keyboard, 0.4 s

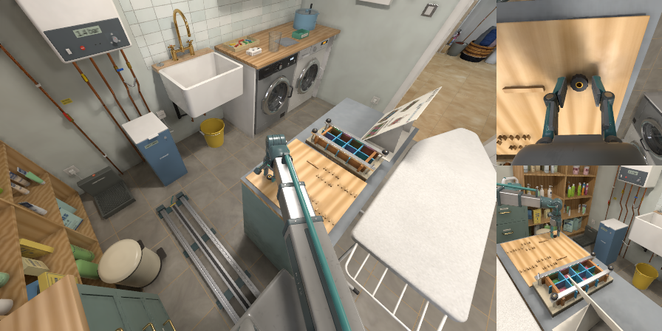R 109 744 515, 0 100 -1, -68 0 73, 42. Base. Camera 1613, 0 79 62, 100 0 0

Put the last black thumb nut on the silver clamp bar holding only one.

> x41
